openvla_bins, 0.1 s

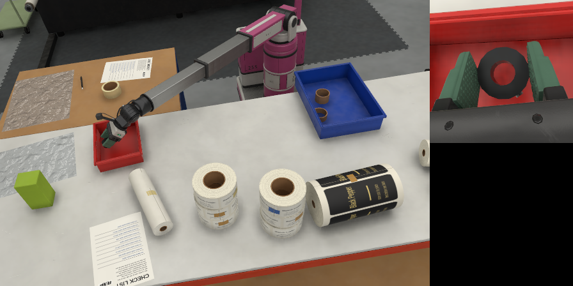R -504 -11 1732, -67 66 33, -34 -67 66, 51. Camera 1772, -10 -68 -73

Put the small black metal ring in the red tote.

128 132 133 128 128 128 110
